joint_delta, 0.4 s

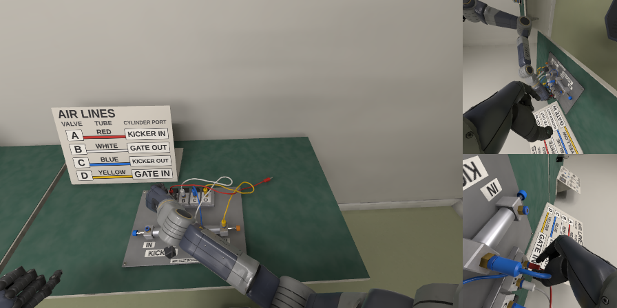R joints -47 25 -10 70 -30 -42 -24, 499 192 81, 77 -18 -62, 23 97 1, 7, tips 16 31 125, 15 61 128, 6 45 62, -10 42 56, -22 41 51. L joints -25 -53 91 114 116 -95 -140, 227 384 225, 79 4 -62, -5 100 1, 41, tips 16 -8 124, 15 -85 125, 6 -44 74, -10 -40 66, -21 -39 60. Torso joints 686. Base. Camera 111 -2 697, 68 -3 -74, -5 -100 0

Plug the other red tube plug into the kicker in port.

R465489500552465444566507t500496500i500506498m500499509r500499506l500498506 L500500500500500500500499t500500500i500500500m500500500r500500499l500500500 B500500500
